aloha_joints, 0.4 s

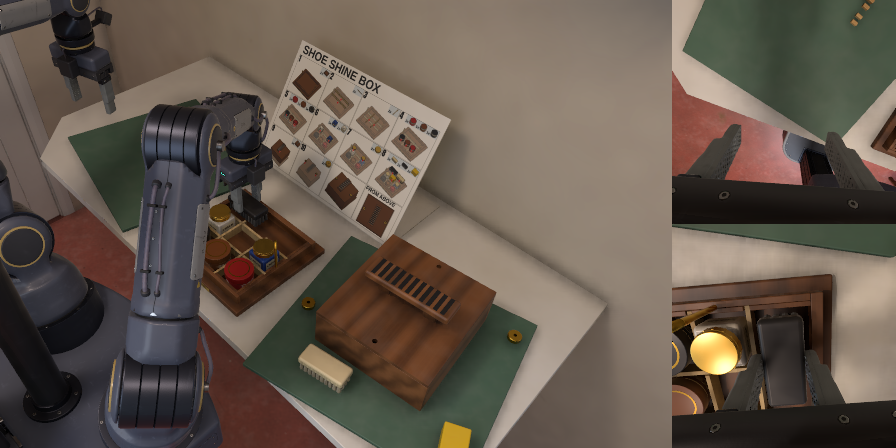R joints -48 56 -21 73 1 64 -55, 481 86 966, -1 -1 -100, 100 -3 -1, 39. L joints -2 0 -21 94 -19 80 -1, 356 407 1119, 0 0 -100, 26 -96 0, 80. Torso joints 530. Base. Camera -108 -627 1825, 55 44 -71, 66 -75 5
[-0.042, -0.001, -0.375, 1.641, -0.337, 1.394, -0.025, 0.73, -0.842, 0.985, -0.371, 1.282, 0.019, 1.119, -0.952, 0.35, 0.530, 0.000, 0.000, 0.000]

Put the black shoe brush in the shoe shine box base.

[-0.042, -0.001, -0.375, 1.640, -0.337, 1.393, -0.026, 0.73, -0.836, 0.997, -0.368, 1.287, 0.019, 1.100, -0.952, 0.26, 0.530, 0.000, 0.000, 0.000]
